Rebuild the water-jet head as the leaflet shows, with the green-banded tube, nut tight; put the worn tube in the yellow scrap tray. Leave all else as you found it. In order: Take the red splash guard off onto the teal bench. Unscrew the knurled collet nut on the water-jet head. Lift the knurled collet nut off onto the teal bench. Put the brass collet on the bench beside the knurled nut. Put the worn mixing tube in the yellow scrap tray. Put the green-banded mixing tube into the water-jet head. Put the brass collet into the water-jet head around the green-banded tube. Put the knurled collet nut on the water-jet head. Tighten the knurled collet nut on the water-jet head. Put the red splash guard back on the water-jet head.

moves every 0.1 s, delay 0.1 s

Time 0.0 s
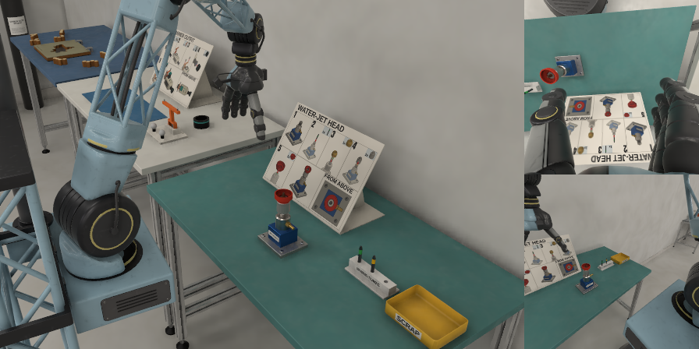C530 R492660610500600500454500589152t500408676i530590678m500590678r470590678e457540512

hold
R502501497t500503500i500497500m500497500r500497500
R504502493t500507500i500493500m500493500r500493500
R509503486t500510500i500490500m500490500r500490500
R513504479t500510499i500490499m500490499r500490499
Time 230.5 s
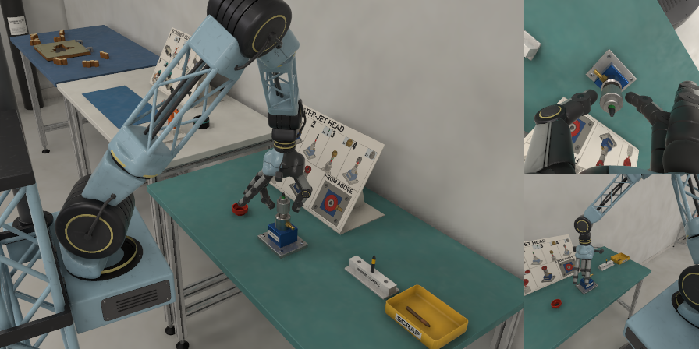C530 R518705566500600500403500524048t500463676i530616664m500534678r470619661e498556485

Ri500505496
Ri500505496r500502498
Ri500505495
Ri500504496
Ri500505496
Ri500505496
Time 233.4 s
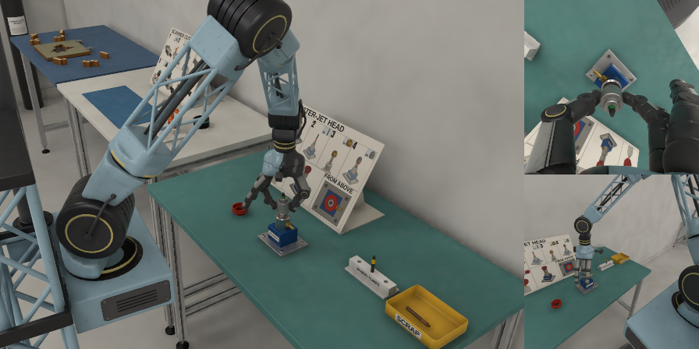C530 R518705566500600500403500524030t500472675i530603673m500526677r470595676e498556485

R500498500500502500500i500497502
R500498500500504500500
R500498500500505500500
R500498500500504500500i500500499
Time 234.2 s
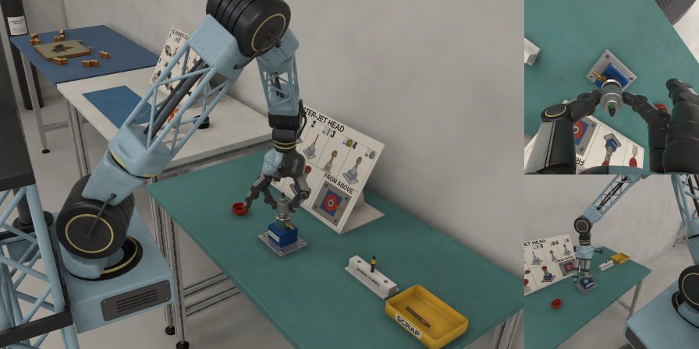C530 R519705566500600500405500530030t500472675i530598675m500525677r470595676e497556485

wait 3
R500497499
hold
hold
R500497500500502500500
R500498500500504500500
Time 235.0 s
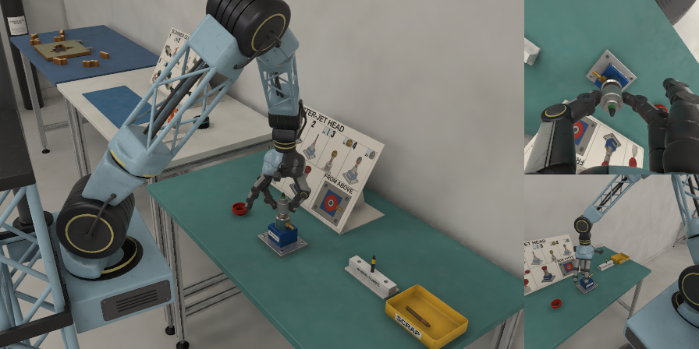C530 R519705566499600500405499530030t500472675i530595677m500525678r470595676e497556485

R500498500500506499500
R500498500500507499500
R500498500500506500500
R500498499500504500500
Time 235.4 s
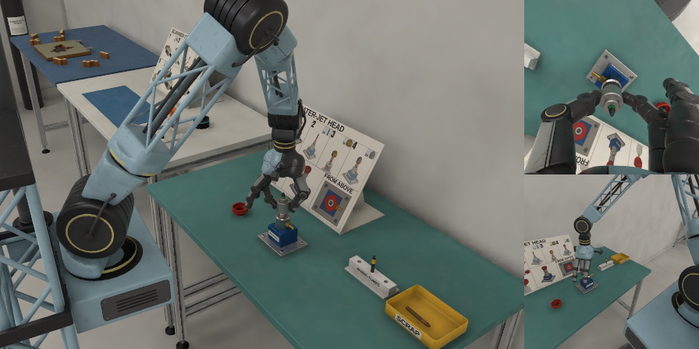C530 R519705567500600500407500537030t500472675i530595677m500525677r470595676e496555486

R500498499500503500500
hold
hold
R500498500500502500500
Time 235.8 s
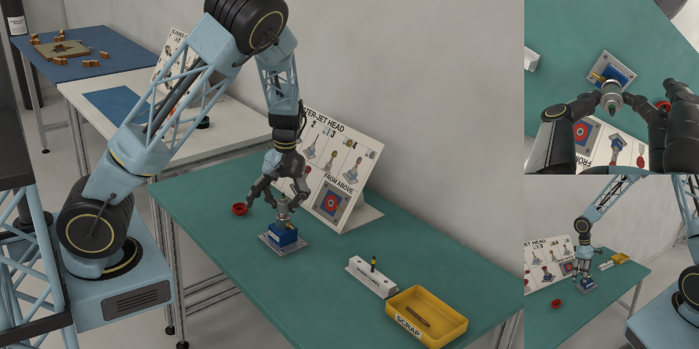C530 R519705566499600500408500538030t500472675i530595677m500526677r470595676e496555486

R500497500500504500500
R500497500500505499500
R500498500500506499500
R500498499500506500500
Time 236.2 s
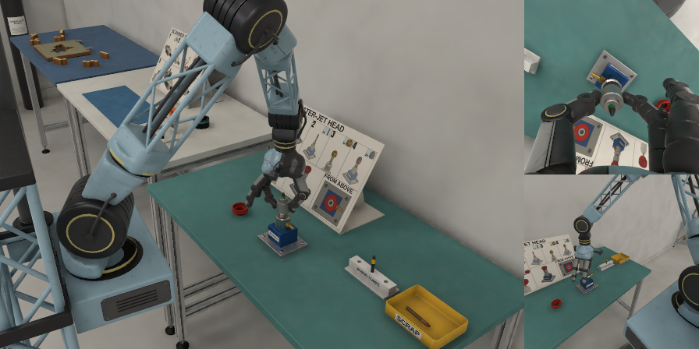C530 R519705567500600500409500542030t500472675i530595677m500525677r470595676e496555487

R500498499500506500500
R500498499500506500500
hold
hold
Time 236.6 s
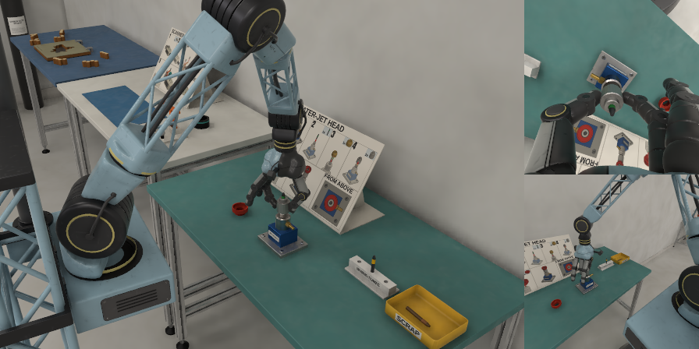C530 R519705566499600500411499547030t500472675i530595677m500526677r470595676e495555487

Rt500520493m500469487
Rt500507498m500489497
Rt500499500m500500501
Rm500500499
Rm500500499
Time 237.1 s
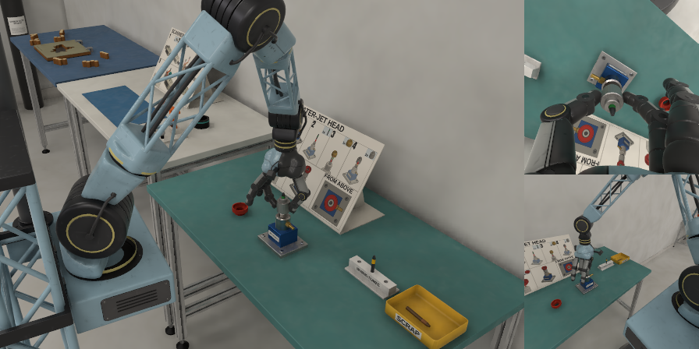C530 R519705566499600500412500547034t500470676i530595677m500528679r470595676e495554487

Rt500499500
Rt500497500m500501500
Rt500493500i500510495m500506500r500510495
Rt500489500i500517491m500511500r500517491
Rt500488500i500522486m500512500r500517490
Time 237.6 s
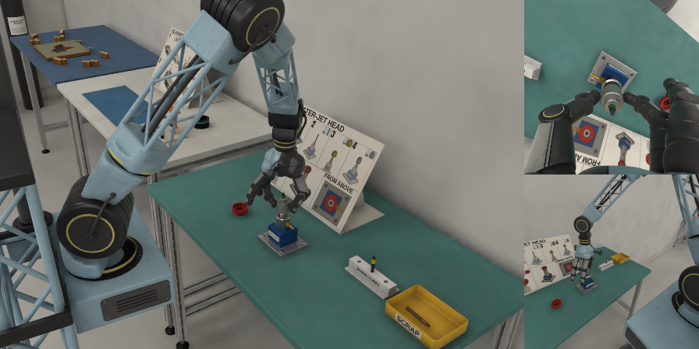C530 R519705566500600500412500548040t500468676i530597676m500530678r470597675e495554487

Rt500488500i500518487m500511500r500516489
Rt500490500m500509500r500513490
Ri500507494r500510493
Rr500506495
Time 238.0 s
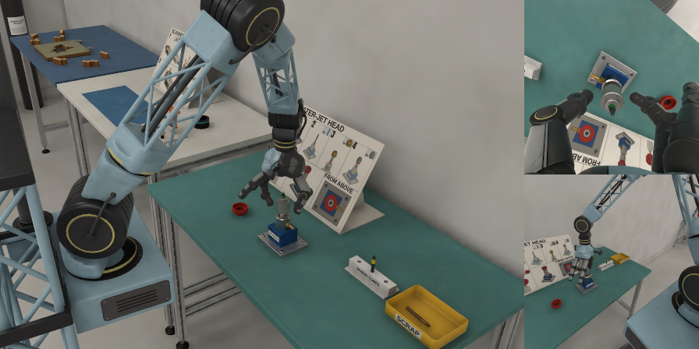C530 R519705566500600500412500548066t500454676i530620661m500544678r470618662e495554487

Ri500503498
hold
Rr500501499
hold
R499499500
R499494500
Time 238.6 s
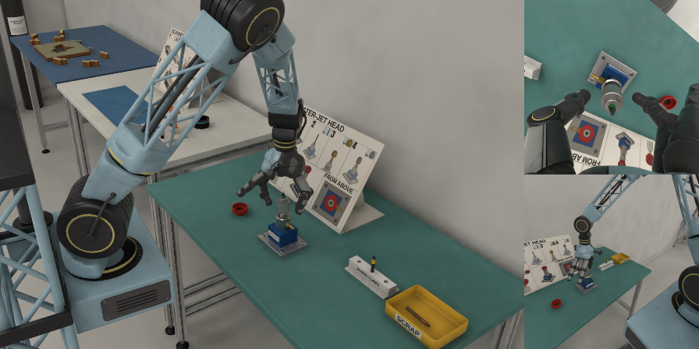C530 R519705566500600500412500548073t500451676i530624657m500547678r470624657e495554487

R500487500
R500477500
R500470501500501500500
R497463505500503500500
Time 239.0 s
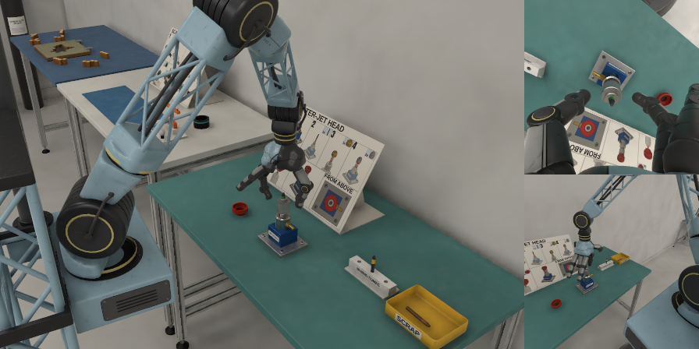C530 R518696566500600500412500548073t500451676i530624657m500547678r470624657e490550484

R493462511500506500500
R484472521500508500500
R476486529499510500500
R472498535499511501500
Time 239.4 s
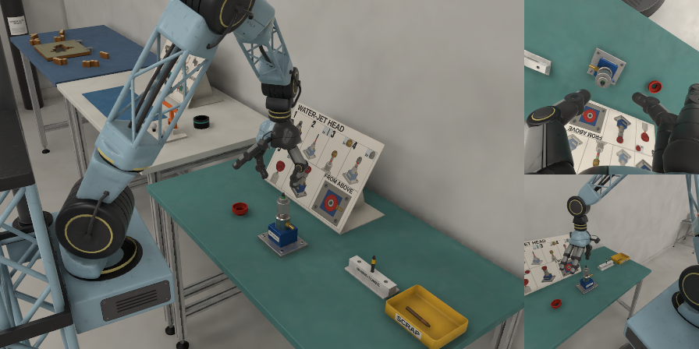C530 R514685572500600500417500556073t500451676i530624657m500547678r470624657e483546484

R471505536500512501500e501505527
R471509535500512500500
R472510535500512500500
R471509534500511500500
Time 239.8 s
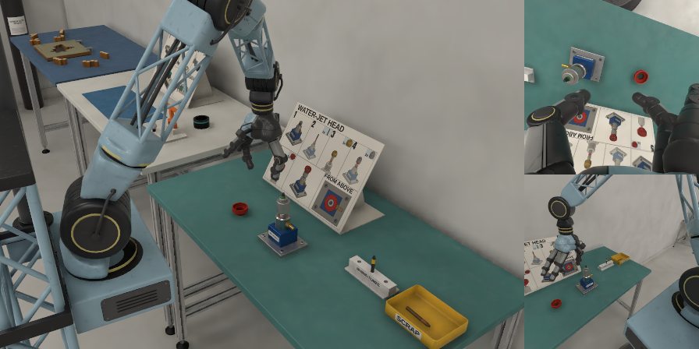C530 R501687589500600499430500571073t500451676i530624657m500547678r470624657e482548499

R472510532501511500500
R474516530501511500500
R478524528501511500500
R484534521501511500500
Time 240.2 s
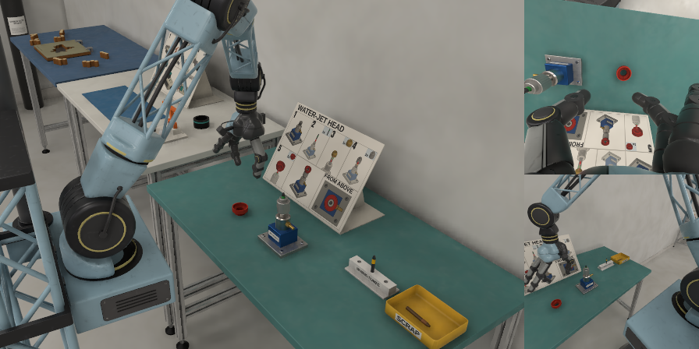C530 R490694602500600499443500582073t500451676i530624657m500547678r470624657e481552513

R489541513501511500500
R493545507501509500500e510521528
R496545505501505500500
R497539503501502500500
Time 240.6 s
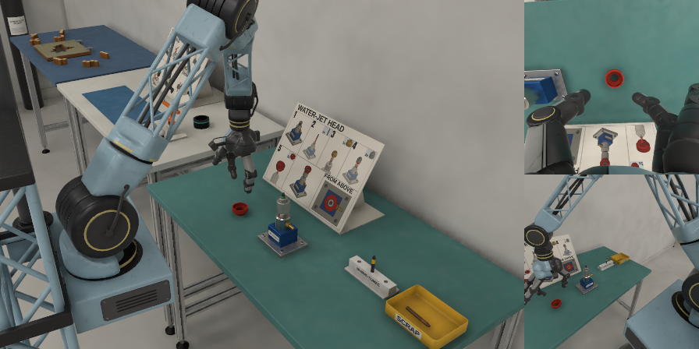C530 R486712607499600499454500589073t500451676i530624657m500547678r470624657e485561525

R497531501
R498521500500500499500
R499513499
R500506499
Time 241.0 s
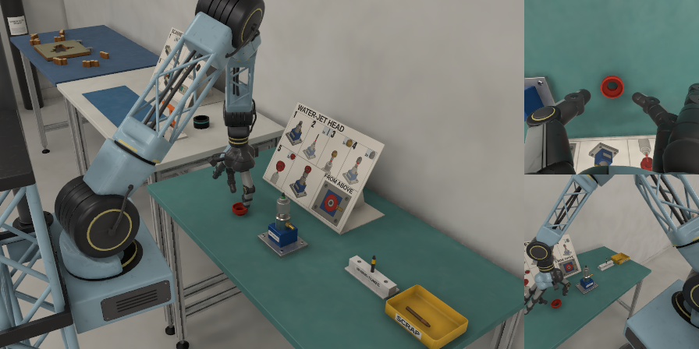C530 R485722607500600499454501589073t500451676i530624657m500547678r470624657e486566531

hold
hold
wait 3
R500501500
hold
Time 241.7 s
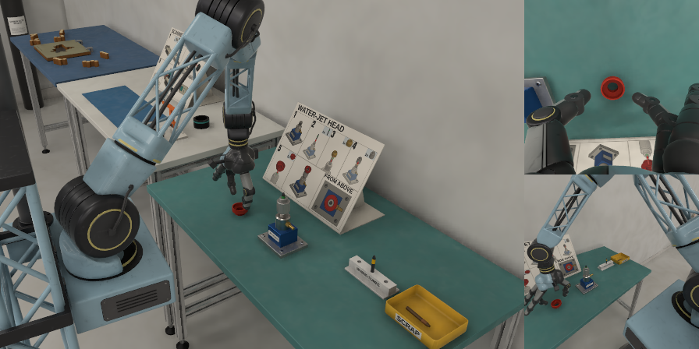C530 R486723607500600499454500589073t500451676i530624657m500547678r470624657e486566532

hold
hold
R499502501
R499506501
R500511501
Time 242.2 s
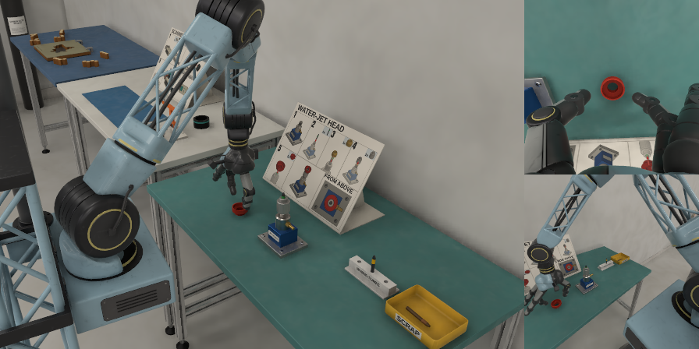C530 R485724607500600500454500589073t500451676i530624657m500547678r470624657e487567533

R500515501
R500516501
R500515500
R499511500
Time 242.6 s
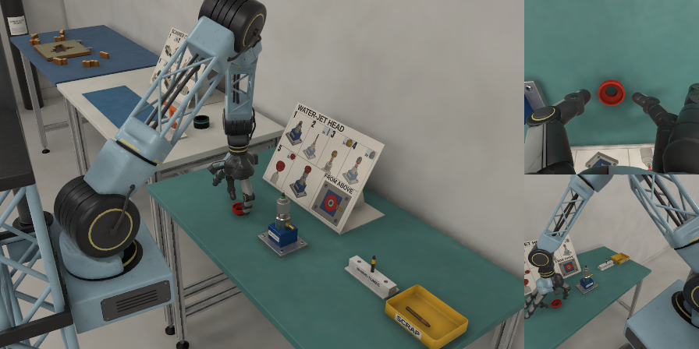C530 R485730608500600499454501589073t500451676i530624657m500547678r470624657e488570536

R499507500
R500503500
hold
hold
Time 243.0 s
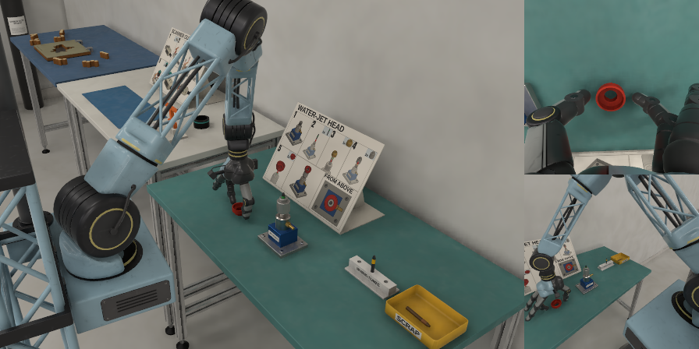C530 R485733608500600499454500589073t500451676i530624657m500547678r470624657e488571538

hold
R501500500t500504500m500497500
R501501500t500505500m500495500
R501501500t500505500m500495500
Rt500505500m500495500
Rt500505500m500495500
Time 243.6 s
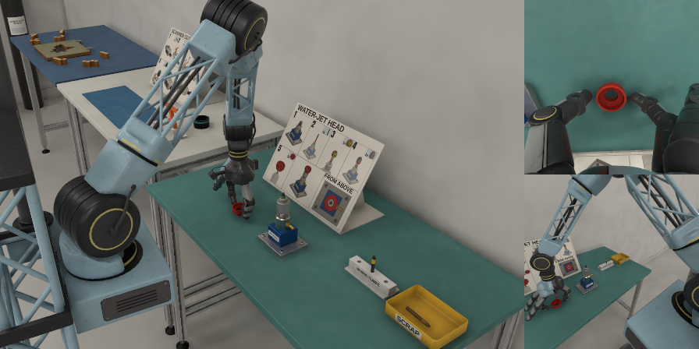C530 R485733608500600499454500589064t500455676i530624657m500543678r470624657e488571538

Rt500505500m500495500
Rt500505500m500495500
Rt500505500m500495500
Rt500505500m500495500
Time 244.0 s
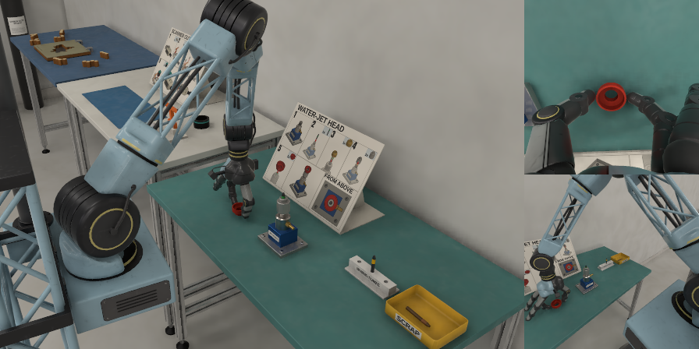C530 R485733608500600499454500589054t500460676i530624657m500538678r470624657e488571538

Rt500505500m500495500
Rt500502499m500496499
Rt500512497i500497503m500480494r500496504
Rt500522493i500493506m500465487r500494505
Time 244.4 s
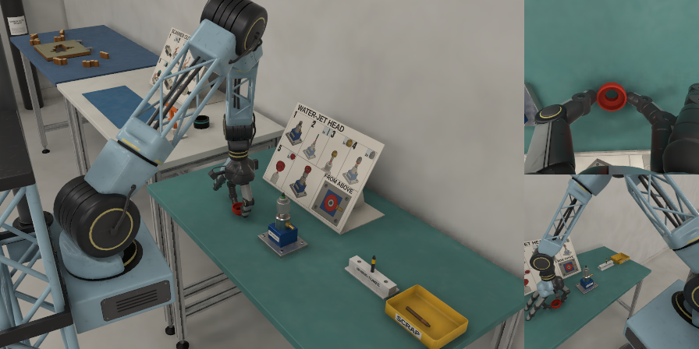C530 R485733608500600500454500589046t500464676i530624658m500533678r470624657e488571538

Rt500528491i500493506m500459483r500493506
Ri500492506m500461484r500492506
Rt500528490i500492506m500460483r500492506
Rt500528491i500492506r500492506
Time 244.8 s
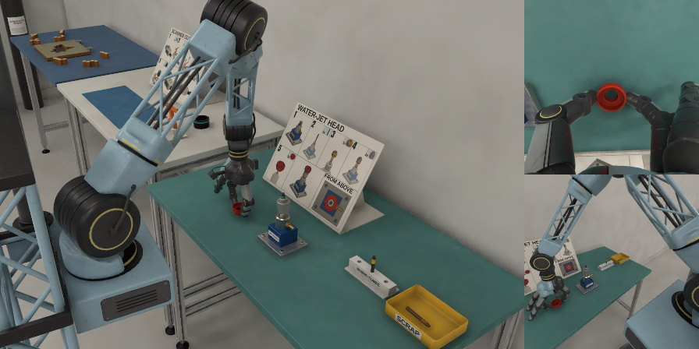C530 R485733608500600499454500589044t500465675i530614666m500532677r470614665e488571538

R500498500i500492505r500492505
R500494499i500493504m500459483r500492505
R500487498i500495503r500492505
R501479497i500494503r500492505
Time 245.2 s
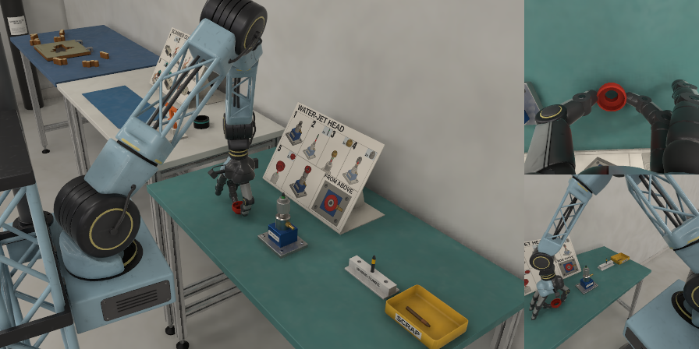C530 R486730607500600500454500589044t500465675i530605671m500532677r470605672e488570536

R502472497i500494503r500493504
R503466498e498483478
R503463498i500495502
R503461498
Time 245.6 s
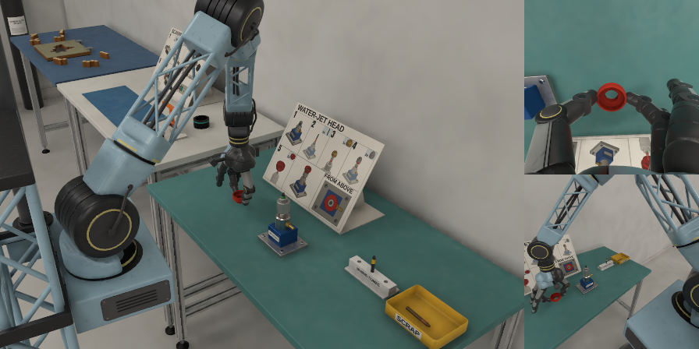C530 R486719607500600500454500589044t500465675i530600674m500532677r470598675e486565530

R502461498i500496502r500499500
R502461497
R503462496
R505463494r500498501
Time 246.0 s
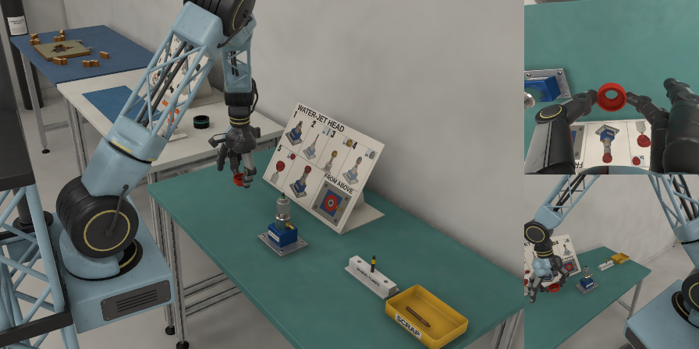C530 R488701605500600500454500589044t500465675i530595676m500532677r470597675e481555518

R509467488
R516473481
R521480475
R523486472
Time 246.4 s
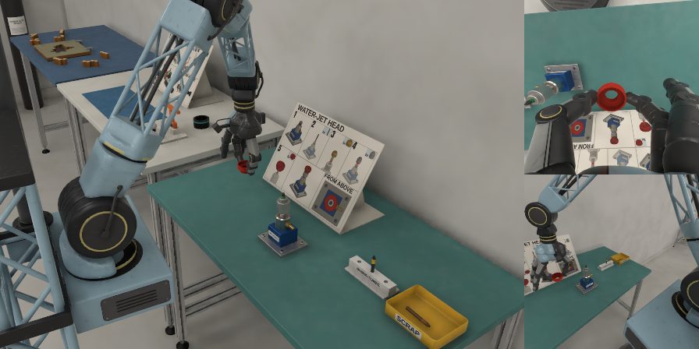C530 R492690599500600500454500589044t500465675i530595676m500532677r470595676e478550511

R523490471
R523491471e500493475
R523491471
R524491470
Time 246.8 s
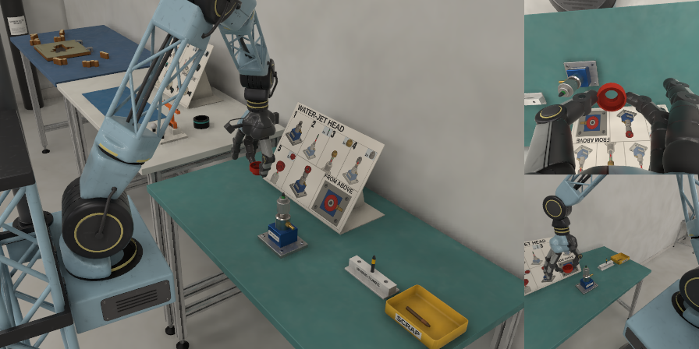C530 R503685586500600500454500589044t500465675i530595676m500532677r470595677e477545498

R524491471
R525492470
R525495470
R523505472
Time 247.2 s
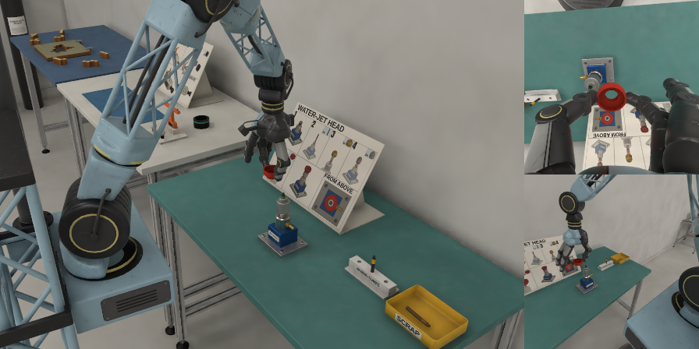C530 R513682573500600500454500589044t500465675i530595676m500532677r470595677e475542489

R518515478
R511522486
R505522493
R501517497
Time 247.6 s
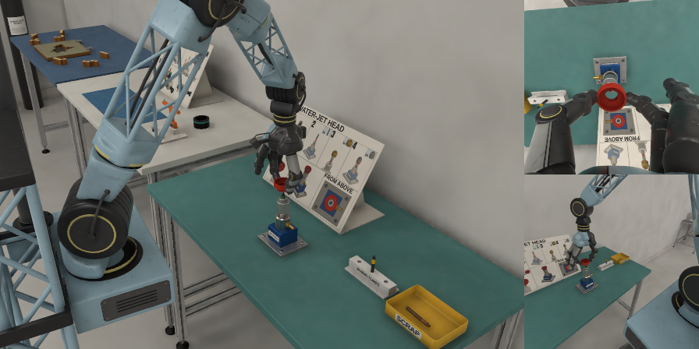C530 R518688567499600500454500589044t500465675i530595676m500532677r470595677e478544487

R500510499
R500504499
hold
hold
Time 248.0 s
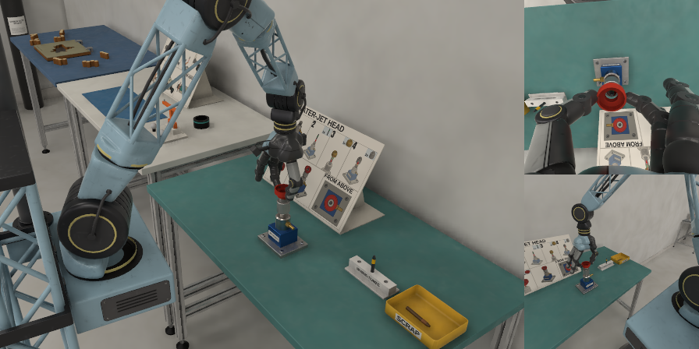C530 R518692566500600499454500589044t500465675i530595676m500532677r470595677e481546489

hold
R500501500
R500502501
R500504501
R500505501
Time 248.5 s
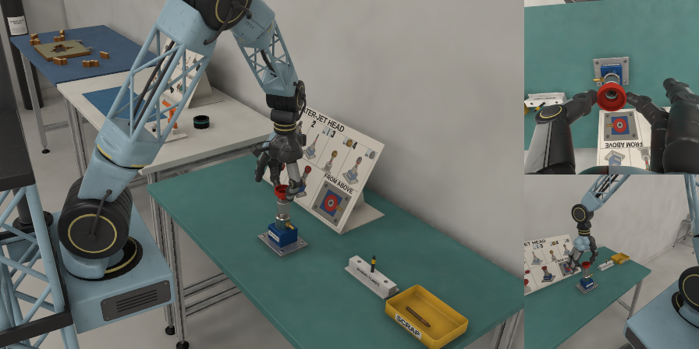C530 R519693567500600500454500589044t500465675i530595676m500532677r470595677e481546489

R500505500
R500505500
R500504500
hold
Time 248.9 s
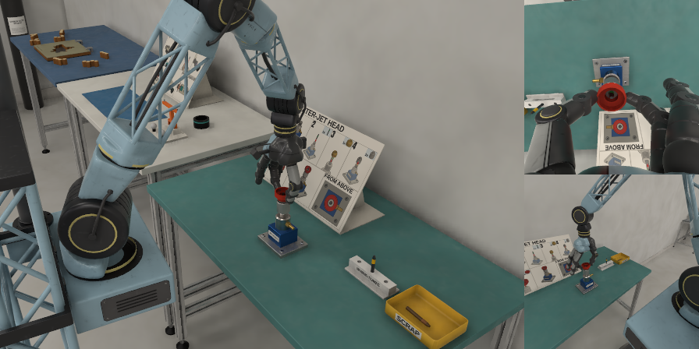C530 R519695567500600499454500589044t500465675i530595676m500532677r470595677e483547490

R500501500
hold
hold
hold
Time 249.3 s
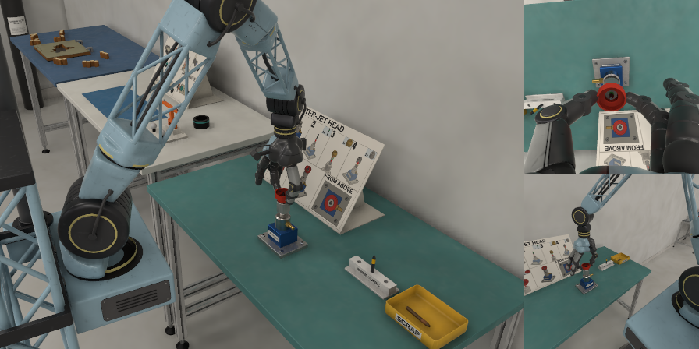C530 R519695567500600499454500589044t500465675i530595676m500532677r470595677e483547490

R500500500
R500501500
R500503499
R500505499
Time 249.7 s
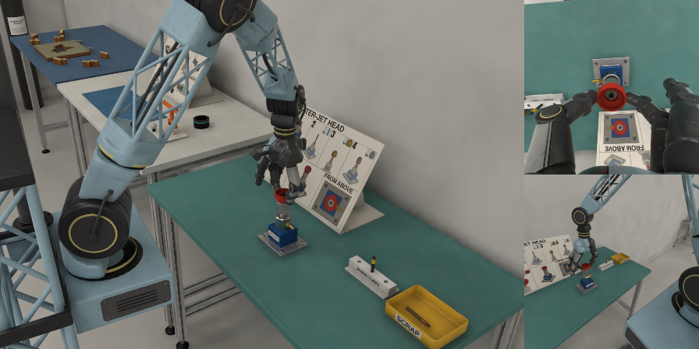C530 R519696567500600499454500589044t500465675i530595676m500532677r470595677e483547490

R500505499
R500505499
R500506499
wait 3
R500504499
R500502499
R500500499
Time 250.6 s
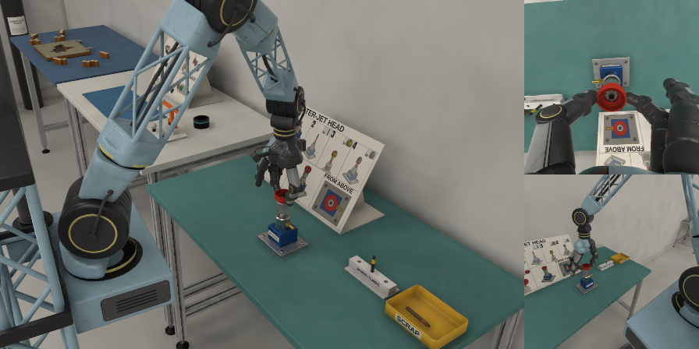C530 R518696566500600500454500589044t500465675i530595676m500532677r470595677e483547490

R500499499
R500498499
R500497499
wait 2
Rt500514496m500478493
Rt500499500m500499500
Rm500501500
hold
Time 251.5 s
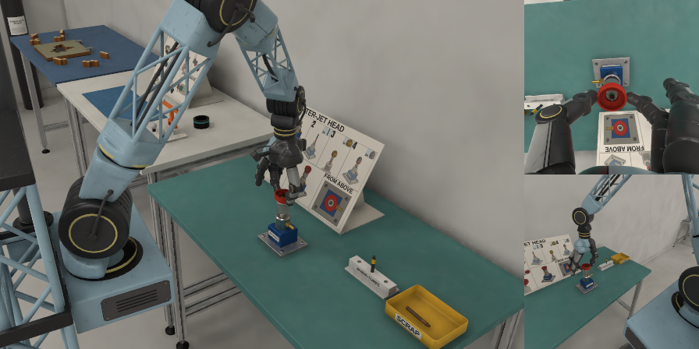C530 R519696566500600500454500589048t500464675i530595676m500535678r470595677e483547490

Rt500499500
Rm500499500
Rt500495500i500502499m500503500r500502499
Rt500490500i500515492m500508500r500515491
Rt500488500i500517491m500512499r500518489
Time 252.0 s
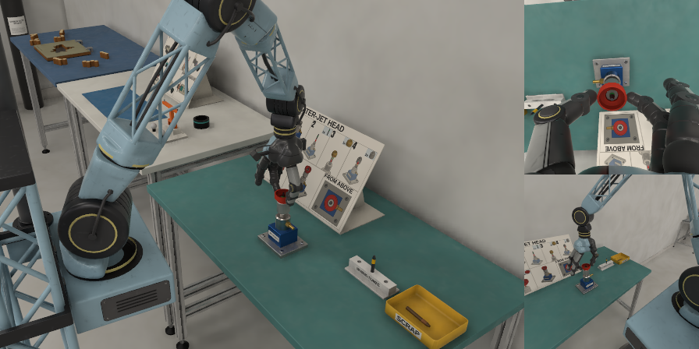C530 R518695566500600500454500589056t500459675i530599674m500539678r470599674e483547490

Rt500488500i500516490m500512500r500519488
Rt500488500i500514490m500511500r500516489
Rt500488500i500511491m500511500r500511492
Rt500488500i500509493m500511500r500507495
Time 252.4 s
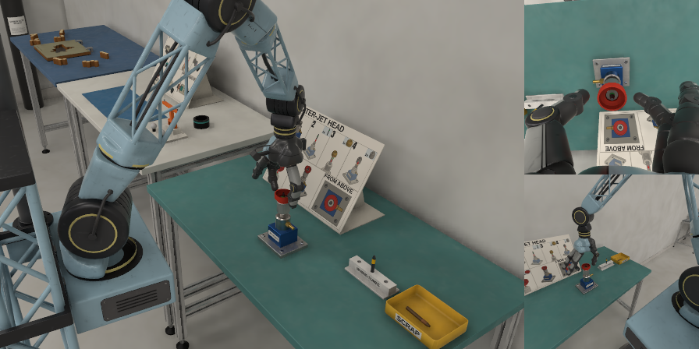C530 R518695566500600500454500589081t500447676i530618663m500551678r470620661e483547490

Rt500488500i500504496m500511500r500503497
Rt500488500m500511500
Rt500488500i500505496m500511500r500502498
Rt500488500i500503497m500511500r500503497
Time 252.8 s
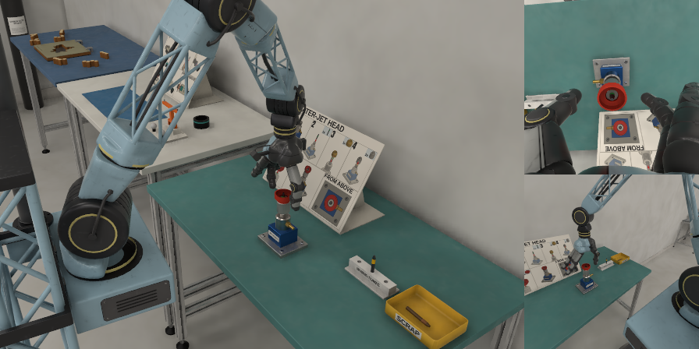C530 R518695566500600500454500589112t500431676i530621660m500567678r470621660e483547490

Rt500491500i500503497m500511500
Rt500489500m500511499r500505496
Rt500488500m500511499r500503497
Rt500487500m500511500r500503497
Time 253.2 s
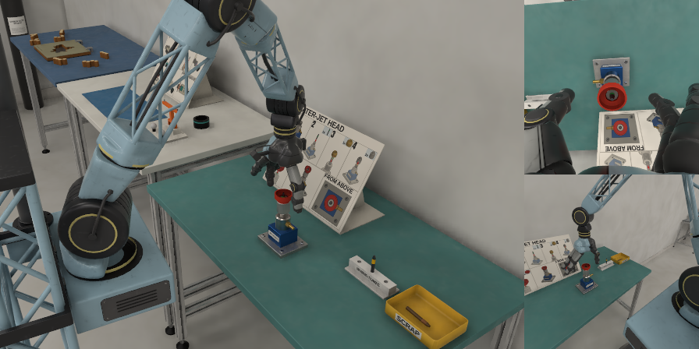C530 R518695566500600500454500589135t500420676i530624657m500579678r470623659e483547490

Rt500489500m500509500
hold
Rm500502500
hold
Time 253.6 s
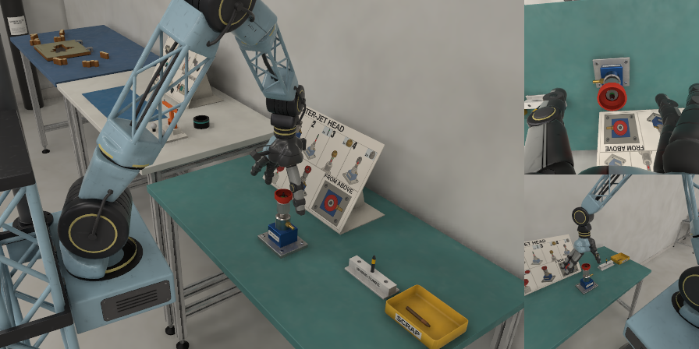C530 R518695566500600500454500589152t500407676i530624657m500591678r470624657e483547490

hold
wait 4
R500497500
R500491500
R500484499
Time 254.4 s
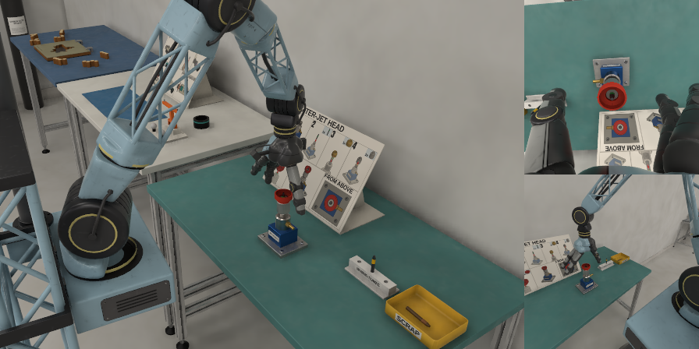C530 R519694566500600500454500589152t500407676i530624657m500591678r470624657e482546489

R500477499
R500470499
R498464499
R493463497e475486487
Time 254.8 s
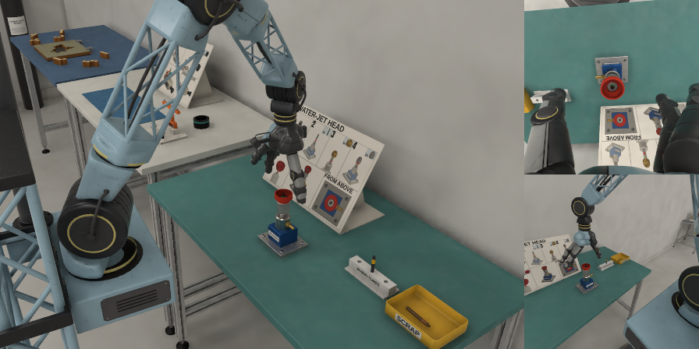C530 R518682566500600500454500589152t500407676i530624657m500591678r470624657e474542486

R485466493
R477472488
R470479485
R469485484
